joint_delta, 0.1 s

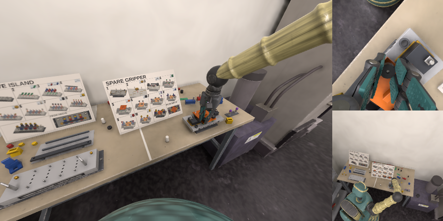R joints 159 24 18 125 -39 -48 78, 582 -205 95, 0 1 -100, 64 77 1, 21. Torso joints 502. Base. Camera 135 0 502, 78 1 -63, 1 -100 0

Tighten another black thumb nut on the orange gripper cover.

R516430451499592541701480 T499 B500500500
